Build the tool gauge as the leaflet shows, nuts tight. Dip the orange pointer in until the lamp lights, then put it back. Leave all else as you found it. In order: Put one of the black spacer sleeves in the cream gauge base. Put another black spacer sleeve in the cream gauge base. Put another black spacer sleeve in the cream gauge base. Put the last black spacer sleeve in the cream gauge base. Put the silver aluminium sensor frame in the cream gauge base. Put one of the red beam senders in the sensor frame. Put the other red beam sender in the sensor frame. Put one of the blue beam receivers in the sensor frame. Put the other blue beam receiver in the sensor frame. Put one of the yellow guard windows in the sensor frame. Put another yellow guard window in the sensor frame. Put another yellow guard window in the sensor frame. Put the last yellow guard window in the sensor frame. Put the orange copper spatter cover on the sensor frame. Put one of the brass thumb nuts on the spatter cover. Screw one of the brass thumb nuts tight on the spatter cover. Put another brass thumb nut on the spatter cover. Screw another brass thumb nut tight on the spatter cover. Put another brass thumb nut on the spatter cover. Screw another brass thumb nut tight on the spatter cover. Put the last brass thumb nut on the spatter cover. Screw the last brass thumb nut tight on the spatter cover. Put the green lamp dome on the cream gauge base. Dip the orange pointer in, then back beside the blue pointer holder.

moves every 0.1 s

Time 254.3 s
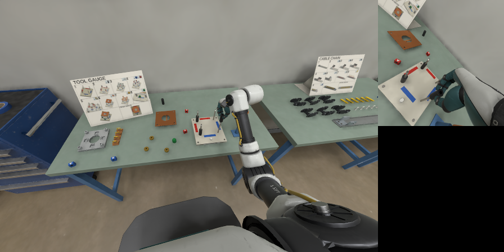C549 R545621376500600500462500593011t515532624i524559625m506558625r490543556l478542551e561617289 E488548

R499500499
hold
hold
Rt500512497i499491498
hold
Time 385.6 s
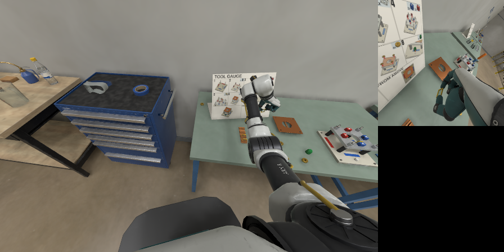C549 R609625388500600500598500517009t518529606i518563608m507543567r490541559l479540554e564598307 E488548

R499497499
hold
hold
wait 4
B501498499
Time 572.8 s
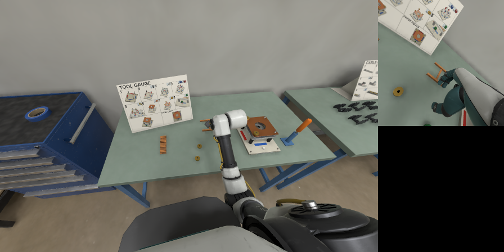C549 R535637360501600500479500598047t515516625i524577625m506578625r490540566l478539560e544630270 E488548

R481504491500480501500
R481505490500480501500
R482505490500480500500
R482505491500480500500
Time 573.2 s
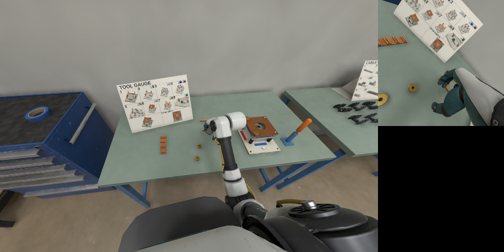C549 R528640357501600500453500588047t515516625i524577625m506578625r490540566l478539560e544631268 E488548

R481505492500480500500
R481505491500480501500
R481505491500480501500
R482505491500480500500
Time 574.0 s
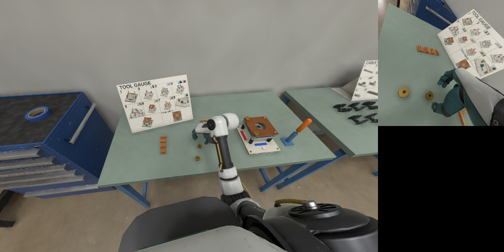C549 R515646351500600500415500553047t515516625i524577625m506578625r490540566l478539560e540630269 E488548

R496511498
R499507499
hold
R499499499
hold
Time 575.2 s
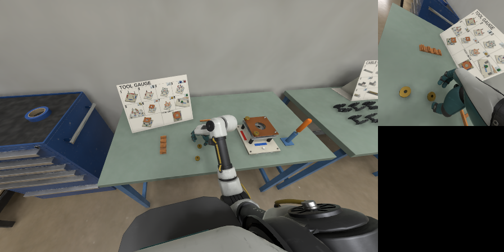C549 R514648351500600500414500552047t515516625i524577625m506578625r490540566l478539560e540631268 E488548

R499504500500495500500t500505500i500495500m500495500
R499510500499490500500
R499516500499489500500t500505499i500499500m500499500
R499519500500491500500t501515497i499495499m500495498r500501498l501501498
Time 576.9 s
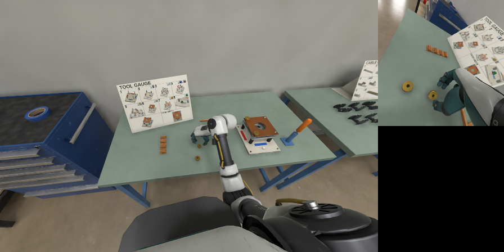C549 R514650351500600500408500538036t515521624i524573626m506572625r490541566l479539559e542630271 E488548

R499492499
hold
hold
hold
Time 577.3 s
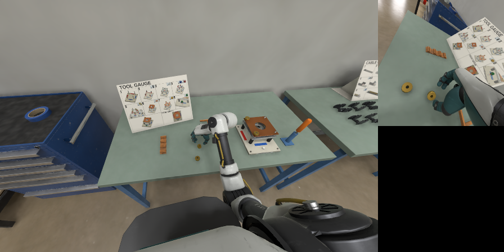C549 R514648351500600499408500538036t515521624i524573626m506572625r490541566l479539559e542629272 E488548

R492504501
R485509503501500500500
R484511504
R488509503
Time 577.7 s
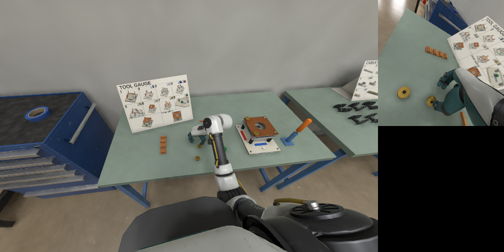C549 R510652353500600500408500538036t515521624i524572626m506572625r490541566l479539559e537629272 E488548

R492507502
R495505501
R496504500
R496502500
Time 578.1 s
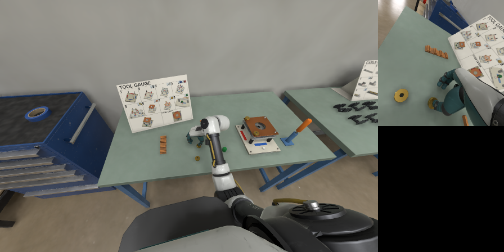C549 R508655353500600500408500538036t515521624i524572626m506572625r490541566l479539559e535629272 E488548

R497501499
hold
hold
hold
R505492497t500497500i500502500m500502500
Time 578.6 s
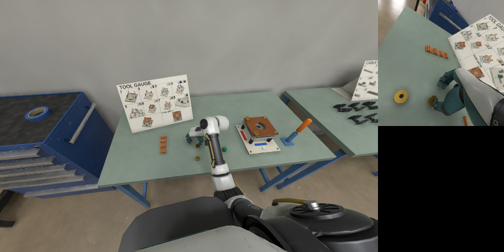C549 R507655353500600500408500538036t515521624i524572626m506572625r490541566l479539559e534629271 E488548

R510485496
R511485495t500498500
R508489495
R504494496
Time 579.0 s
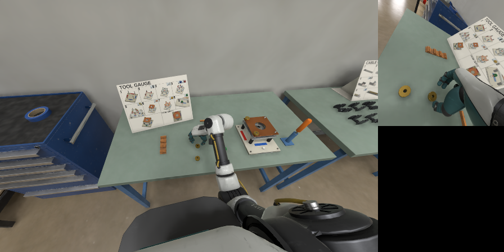C549 R511651352500600500408500538040t515519624i524574626m506574625r490541566l479539559e539629271 E488548

hold
hold
hold
R501505499500501499500
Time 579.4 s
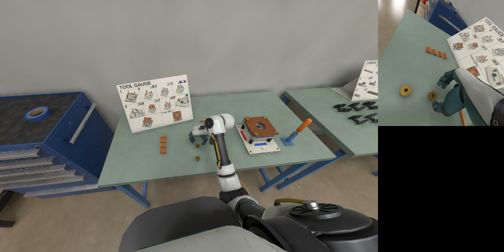C549 R512650351500600500408500538040t515519624i524574626m506574625r490541566l479539559e539630271 E488548

R501512498500503499500
R500517498500503500500
R500516498
R500512499
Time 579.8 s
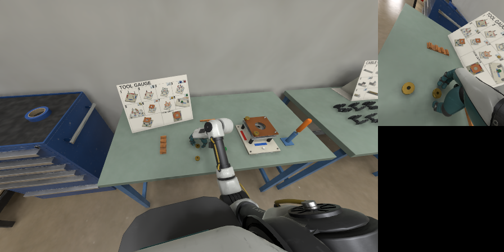C549 R512657351500600500409500541040t515519624i524574626m506574625r490541566l479539559e539630269 E488548

R499507499
R499503499
hold
hold
Rt500506500i500495500m500496500
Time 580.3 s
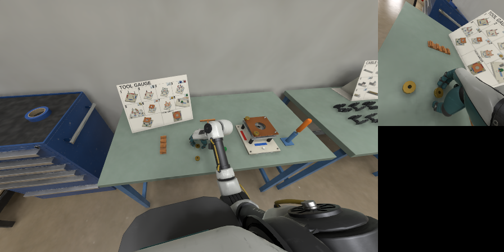C549 R512659351500600500409500541040t515519624i524574626m506574625r490541566l479539559e539631268 E488548

hold
Rt500505500i500494500m500496500
Rt500504500i500494500m500496500
Rt500504500i500494500m500496500
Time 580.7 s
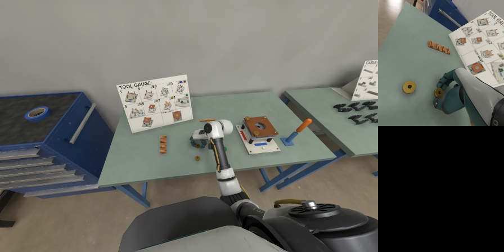C549 R512659351500600500409500541027t515526624i524566626m506568625r490541566l479539559e539631268 E488548

Rt500504500i500494500m500496500
Rt500502500i500499500m500496500
Rt500499499m500496500
Rm500496500
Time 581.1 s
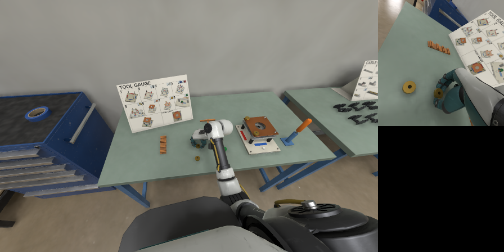C549 R512659351500600500409500541024t515526624i524565626m506564625r490541566l479539559e539631268 E488548

Rt501504499i500496499m500499500
Rt501513497i499493498m500497498r500500498l500500498
Rt501517497i499492498m500496498r500500497l501500497
R499497499m500495498r500500497
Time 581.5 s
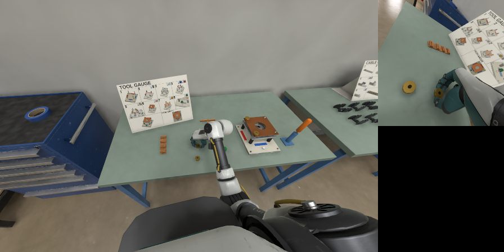C549 R512659351500600500409500541020t515528624i524564626m506564625r490541564l479539558e539631268 E488548

R499485500i499492498r500500497l501501497
R502473502t502514496i498491497m500494497r500500497
R515468512500497500500l500500498
R529470523500495500500r500500497l500500498
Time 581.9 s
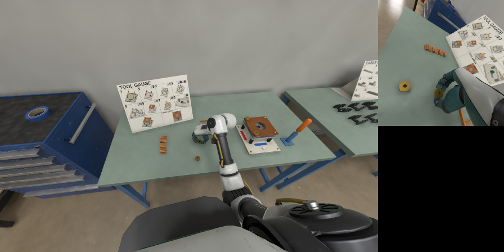C549 R517649354500600500408500539020t515529624i524564625m506563624r490540560l479540554e543629272 E488548

R538473531500493500500t502516495i499491497m500494498l500500498
R540475533500493500500t502518495i499490497m500493498r500501497l500501498
R540477532500493500500t502520494i498489497l500501498
R539477531500493500500m499492497r500501498
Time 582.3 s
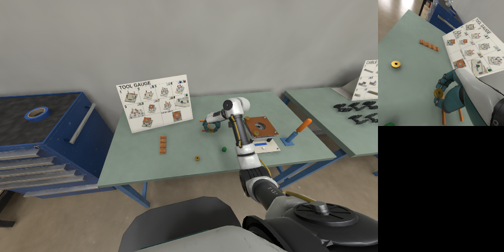C549 R533640367500600500404500529020t515529624i524564626m506564625r490541557l478541552e558619287 E488548

R539476531500493500500t502519494r500501499l500501499
R539476532500494500500
R539476531500494500500
R538477530501494500500r499501499
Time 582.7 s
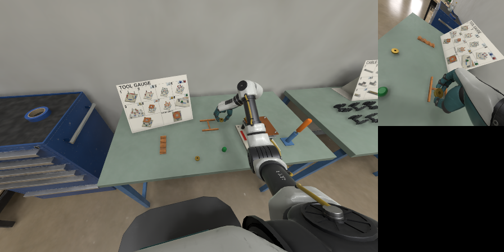C549 R549631380500600499402500520019t515529624i524564626m506563625r490542556l478542551e565605301 E488548

R532480525501494500500
R525484520500496499500
R516488513500497499500
R509492507
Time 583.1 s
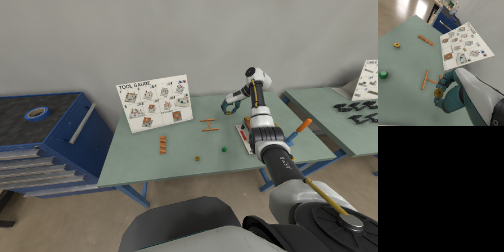C549 R559626388500600499401500515019t515529624i524564626m505563625r489543556l478542551e565590311 E488548

hold
R501497499
hold
hold
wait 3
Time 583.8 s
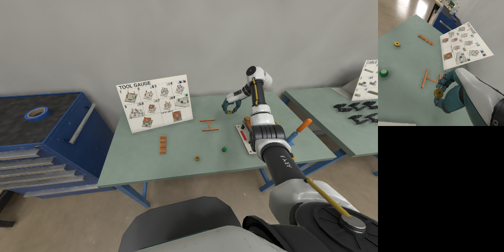C549 R559626389500600500401500515019t515529624i524564626m505563625r489543556l478542551e564589313 E488548

R498497497
hold
hold
hold
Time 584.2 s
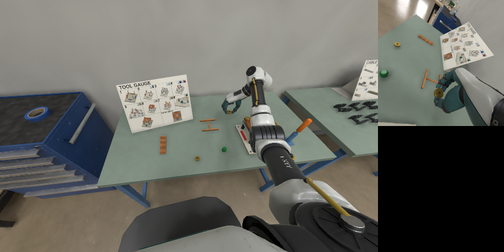C549 R559626388500600500401500515019t515529624i524564626m505563625r489543556l478542551e565589312 E488548

R499498498500499500500 B499497495
B496491482
R501498498 B491483465
B487476450
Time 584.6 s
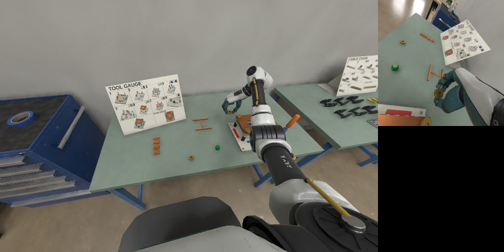C549 R561626388501600500401501514019t515529624i524564626m505563625r489543556l478542551e564589313 E488548

B485471442
B484470440
B486474447
B489480458
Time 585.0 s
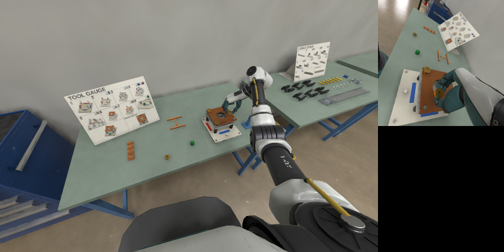C549 R559626388500600500401500514019t515529624i524564626m505563625r489543556l478542551e560589314 E488548

B494488475
hold
hold
hold
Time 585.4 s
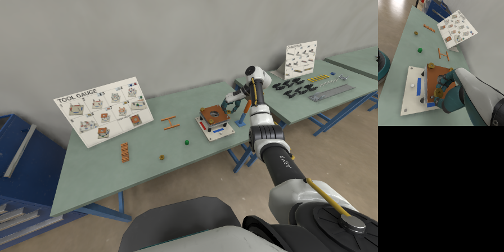C549 R558626388500600500401500514019t515529624i524564626m505563625r489543556l478542551e564589313 E488548

hold
hold
hold
hold
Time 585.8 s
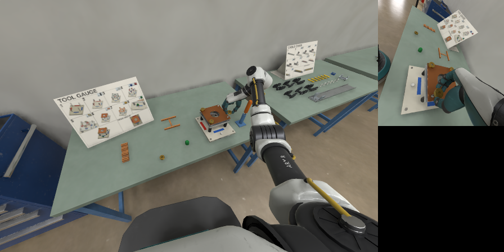C549 R559626388500600500401500514019t515529624i524564626m505563625r489543556l478542551e564589313 E488548

hold
Rt501518494i498488496
hold
hold
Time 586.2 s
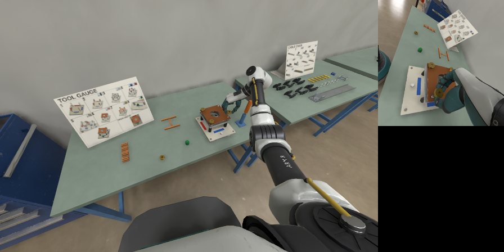C549 R559626388500600500401500514019t514529624i524564626m505563625r489543556l478542551e565589312 E488548

R500503499
R500507500
R499508500
R499504499
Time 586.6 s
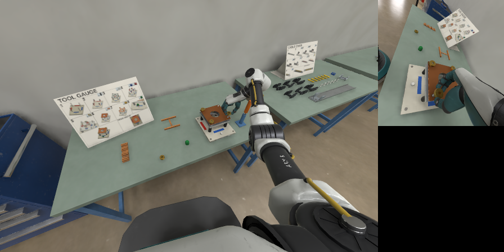C549 R559629389500600500401500514019t514529624i524563626m505563625r489543556l478542551e564589313 E488548

R499501498
R499499498
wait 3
Rt503519494
hold
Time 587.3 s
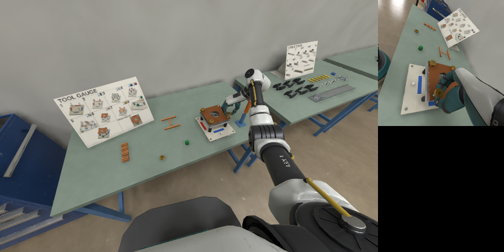C549 R559629389500600500401500514019t514529624i524563626m505563625r489543556l478542551e564589313 E488548

hold
hold
R499501498501500500500
R500504497501500501500
R500506497
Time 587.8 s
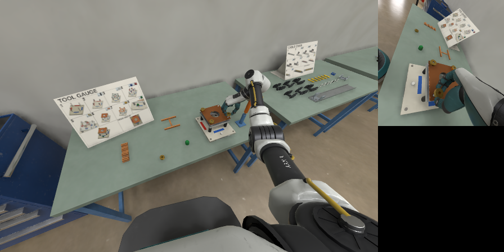C549 R559631389500600500401500514019t514529624i524564626m505563625r489543556l478542551e564590312 E488548

R500505498
R499504499
R499504499
hold
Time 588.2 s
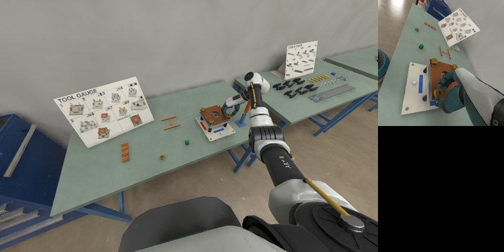C549 R560633389499600500401499514019t514529624i524564626m505563625r489543556l478542551e564590312 E488548

hold
hold
hold
hold
R499499498500515500500
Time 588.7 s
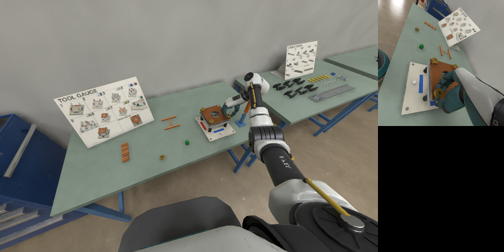C549 R560633389499600500401499515019t514529624i524563625m505563625r489543556l478542551e564590312 E488548

R499499498500529500500
R499499498500537500500
R499499498500543500500
R499499499500549500500
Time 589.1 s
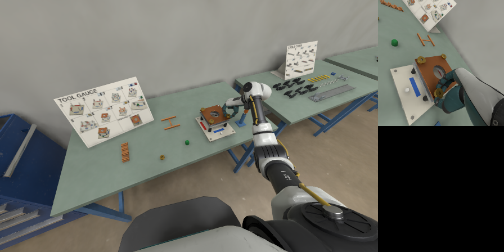C549 R559634389500600500424500565019t514529624i524563625m505563625r489543556l478542551e570603301 E488548

R498499499500553500500
R498499499500554500500t504519494i498488496
R498499499501554500500
R499499499501553500500
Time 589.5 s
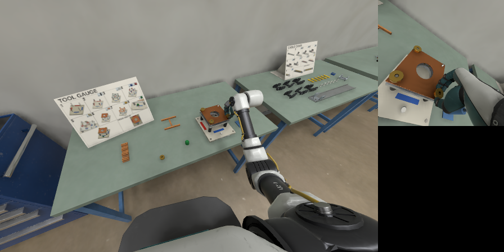C549 R559634389499600501488499599019t514529624i524563625m505563625r489543556l478542551e564615292 E488548

R499499499500553500500
R499499499500554500500
R498499499500554499500
R498499499499553499500
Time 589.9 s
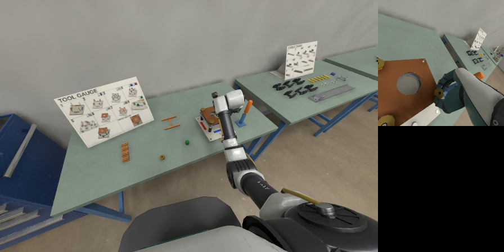C549 R560634389499600501550500586019t514529624i524563625m505563625r489543556l478542551e547617293 E488548

R499499499499553500500
R499499499500554500500
R498499499500553499500
R498499499499549499500
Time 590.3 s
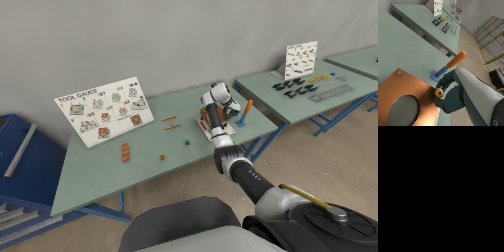C549 R560634389500600501598500522019t514529624i524563625m505563625r489543556l478542551e535608303 E488548

R498498499499531499500
R499498498
R499498498500503500500
hold
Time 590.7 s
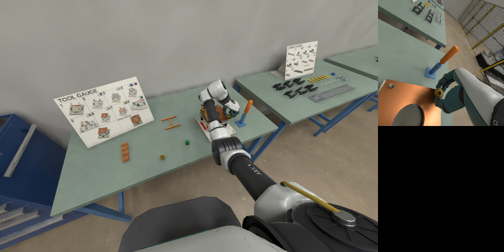C549 R560634389500600501600500503019t514529624i524563625m505563625r489543556l478542551e533602308 E488548

hold
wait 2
R499499499500497500500t503513496i498491497m500495498
R499499499500491500500t501504499i500497499m500498499
R499499499500473500500t500499500i500501500m500501500
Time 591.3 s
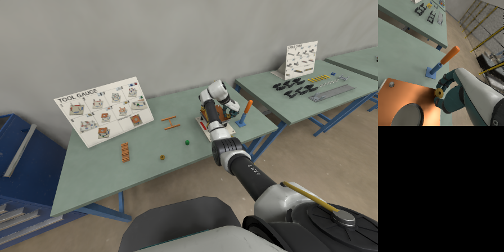C549 R560634389500600500600500508020t515528624i524564625m505564625r489543556l478542551e533603307 E488548

R499499499500456500500t500497500i500503500m500503500
R499499499500445500500i500503500m500503500
R499498499501442500500
R499498498501440499500
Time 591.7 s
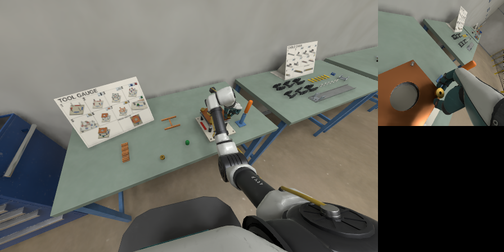C549 R559634389500600500571501570027t515526624i524567625m505567625r489543556l478542551e541615296 E488548

R500497498501440499500i500501500r500500501
R500497499500441500500l500500501
R500497499500441500500r500500503l501498503
R499498499500442501500m501501500r500499503l501497504
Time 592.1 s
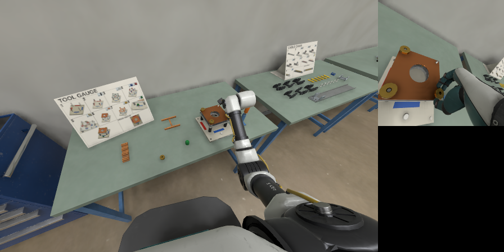C549 R559634389501600500495500600027t515525624i524568625m505567625r490542557l478541552e559616291 E488548

R499498499500443501500r501497504l500499502
R500497499500444501500r500498504l501498503
R500497499500445501500
R500497499500450501500r500500502l501499502
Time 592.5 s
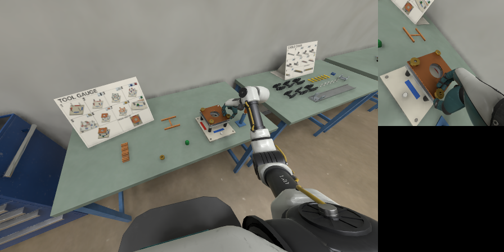C549 R559634389501600500426501567028t515525624i524568625m506568625r490540562l479538556e569606298 E488548

R500497499500457501500r500500502l500500501
R499497499500461500500r500500502
R499497498500470500500r500500502l500500501
R499497498500483500500
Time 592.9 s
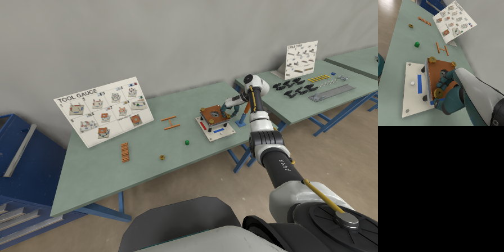C549 R559634389500600501402500519028t515525624i524568625m506568625r490540565l479538558e564592311 E488548

Rl500501501
hold
Rl500501501
Rt500504500i500495500m500496501r500500501
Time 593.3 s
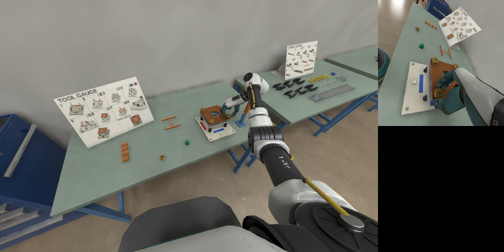C549 R559634389500600500401500514028t515525624i524568625m506568625r490540565l478539559e563590312 E488548

R499498498500501500500
R498498498500502500500t500499500i500494500m500495500
R498498498500502500500t500499500m500494500
R499498499500502500500t501505499i499498499m500498499
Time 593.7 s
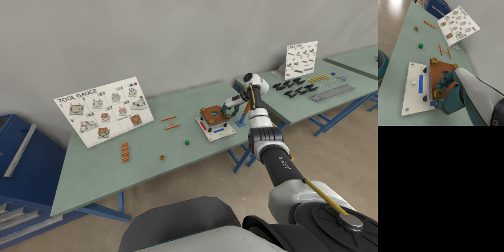C549 R559634389500600500401500516024t515525624i524563626m506563626r490540566l478539559e564591312 E488548

R500498498500503500500t502515497i499496498m500496498r500501498l501500499
R500498498500505500500t502518495i499495498m500496497r500500497l501500497
R499498498500516500500t501516496i499493498m500494497r500500497
R499498499500529499500i499492498r500500497l501500497
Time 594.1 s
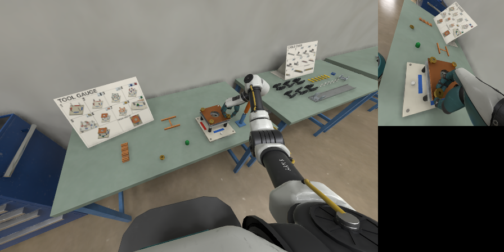C549 R559634389500600500404500526020t515528624i524563625m507563625r490540563l479539557e565594309 E488548

R498497498500538500500t502515496m499493498r500500497
R499497498500545500500t503516496r500500497l500501498
R499498499500550500500t503517495m499492497r500500497l500500498
R498498499501554500500t504518495i498491497m500491496l500500498
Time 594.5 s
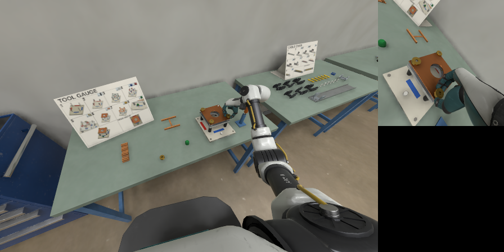C549 R559634389501600499429501570020t514528624i524563625m506564626r490540560l479540554e569608296 E488548

R498498499501557500500t504520494i498490497m500490496r500501497l500501498
R498498499501559500500
R498498499500559500500l500501499
R498498499500560500500m500491496r499501499l500501499
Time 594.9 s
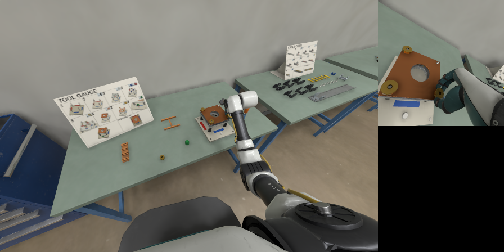C549 R559634389499600500511500599019t514529624i524563625m506563625r490541557l479541552e556617291 E488548

R498498499499560499500
R498498499499559499500
R498498499499560499500t505519494r500502499
R498497499499558499500
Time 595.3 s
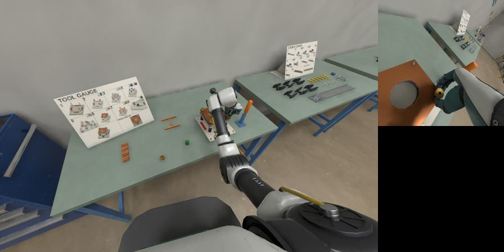C549 R560634389499600501581500558019t514529624i524563625m506563625r490542556l478542551e539613298 E488548

R498497499499556499500
R498497499499544499500
R498497498499523499500
hold
